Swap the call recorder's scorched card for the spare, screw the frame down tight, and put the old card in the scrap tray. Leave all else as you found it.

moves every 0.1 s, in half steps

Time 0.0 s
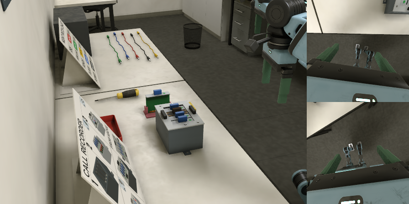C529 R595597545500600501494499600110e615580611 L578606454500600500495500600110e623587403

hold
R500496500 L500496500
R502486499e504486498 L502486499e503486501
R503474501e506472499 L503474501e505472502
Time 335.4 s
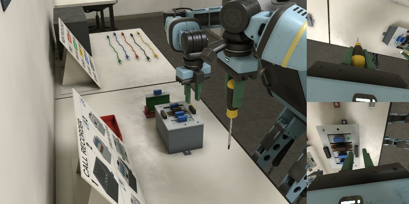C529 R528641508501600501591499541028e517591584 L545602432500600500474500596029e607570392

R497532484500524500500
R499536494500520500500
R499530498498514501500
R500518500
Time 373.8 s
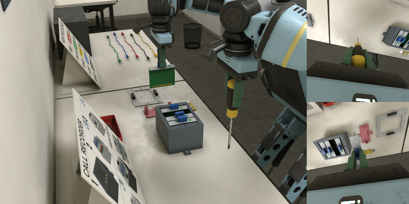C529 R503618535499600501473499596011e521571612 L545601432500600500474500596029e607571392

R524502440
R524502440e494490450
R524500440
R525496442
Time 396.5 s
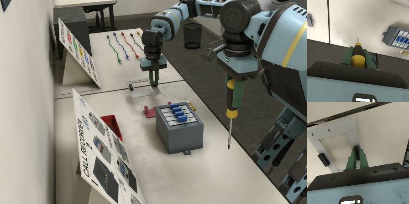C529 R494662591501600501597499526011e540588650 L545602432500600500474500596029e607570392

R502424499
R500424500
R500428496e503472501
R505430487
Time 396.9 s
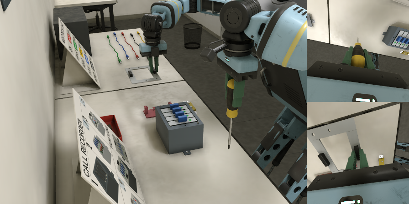C529 R494645591501600500597499526011e541583651 L545601432500600500474500596029e607570392

R514448466
R525472446
R527486434
R527494430e473488466
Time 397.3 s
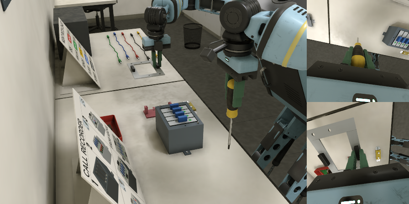C529 R498637580501600501597499526011e537580647 L545602432500600500474500596029e607570392

R526498428 Le498502501
R524500429e469490457
R528504432
R527498430
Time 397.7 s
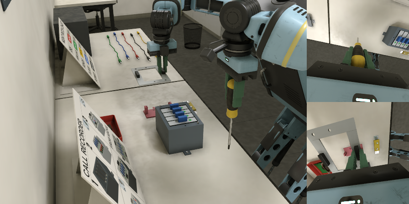C529 R504637564501600501597499526011e530578637 L545601432500600500474500596029e607570393

R531504430
R529500431
R529496431e476490443
R529494431
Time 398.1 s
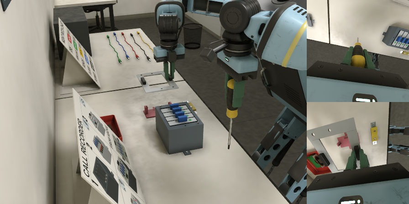C529 R510637549501600501597499526011e524577624 L545602432500600500474500596029e607570393

R529496429
R529502431
R529500431e483492435
R531500430
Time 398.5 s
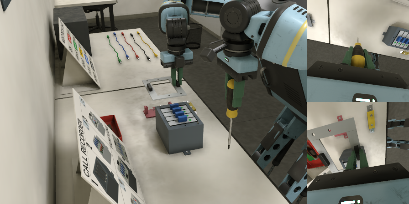C529 R517637534501600501597499526011e520576610 L545602432500600500474500596029e607570393

R531500430
R529498429
R529502429
R529502429
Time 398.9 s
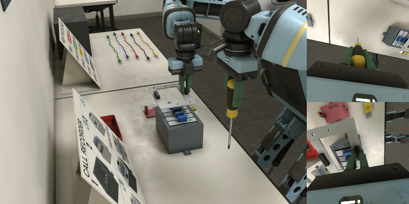C529 R523638518501600501597499526011e518576594 L545601432500600500474500596029e607570393

R529502436e503496436
R525504446
R514512466
R505522485
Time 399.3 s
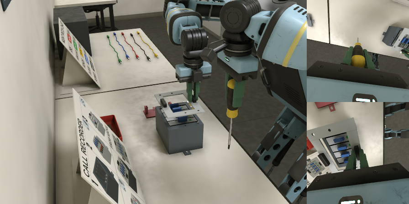C529 R529639506501600501597499526011e518576582 L545602432500600500474500596029e607570393

R500514496
hold
hold
R500500500
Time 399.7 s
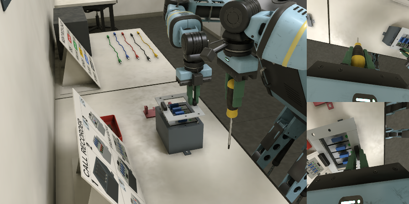C529 R529641505501600501597499526011e518577581 L545602432500600500474500596029e607570393

R500504500
R500508500
R500508500
R500510500
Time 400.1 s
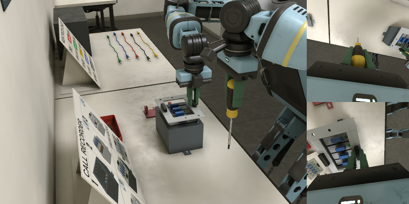C529 R529643505501600501597499526011e518578581 L545602432500600500474500596029e607570392

R500512500
R500512500
R500510500
R500508500
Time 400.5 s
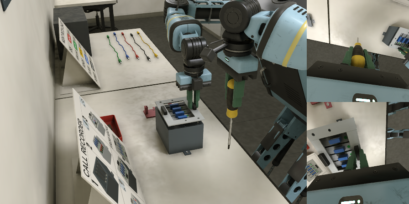C529 R529645505501600501597499526011e518579581 L545602432500600500474500596029e607570392

R500504500
R500502500
hold
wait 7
R498500501
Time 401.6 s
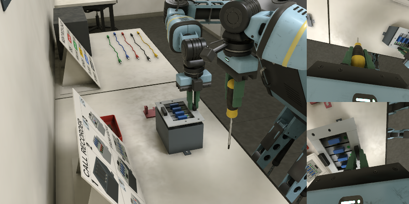C529 R529646505501600501597499526011e518580581 L545602432500600500474500596029e607570392

R496502502498498501500
hold
R500502500
R500502500
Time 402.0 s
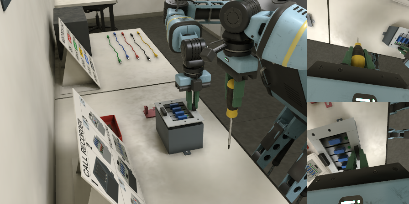C529 R528647506501600500596499527011e518580581 L545602432500600500474500596029e607570393

R501502502
hold
R500502500
hold
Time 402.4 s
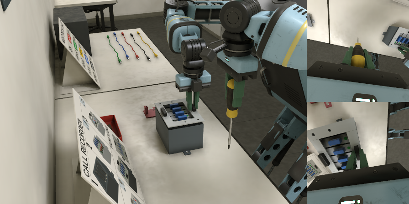C529 R528647506501600500596499527011e518581582 L545602432500600500474500596029e607570392

R499502498
R500502500
R500502500
hold
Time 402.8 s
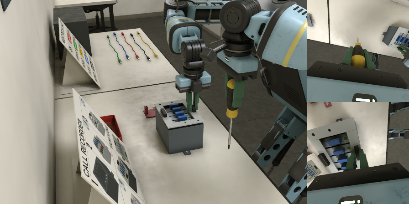C529 R528648506501600500596499527011e518581581 L545602432500600500474500596029e607570392

R500502500
R502502499
R502502499
R500502500
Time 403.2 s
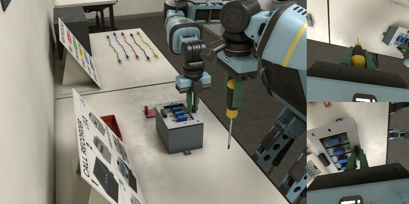C529 R528648506501600500596499527011e518581581 L545602432500600500474500596029e607570392

hold
R500502500
R499502498
hold
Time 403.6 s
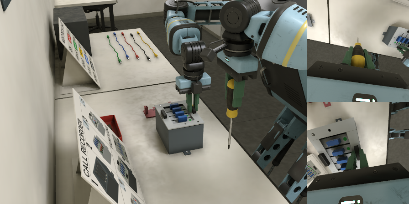C529 R528649506501600500596499527011e518582581 L545602432500600500474500596029e607570392

R500502500
hold
R503502501
R502502499
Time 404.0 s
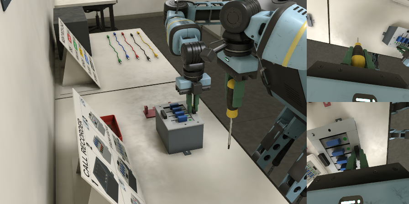C529 R528650506501600500596499527011e518582581 L545602432500600500474500596029e607570392

R500502500
R500504500
hold
R500500500500500500500
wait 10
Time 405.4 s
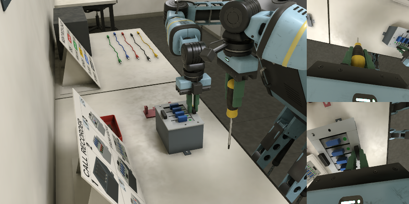C529 R528650506501600500596499527011e518582581 L545602432500600500474500596029e607570392

R500500500499500498515
hold
hold
hold
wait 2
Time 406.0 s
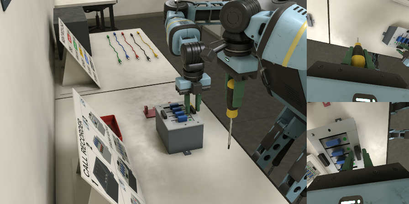C529 R528650506501600500596499527026e518582581 L545602432500600500474500596029e607570392

R500488500
R501476502501498502500
R498462505501496502500
R497454512500490500500
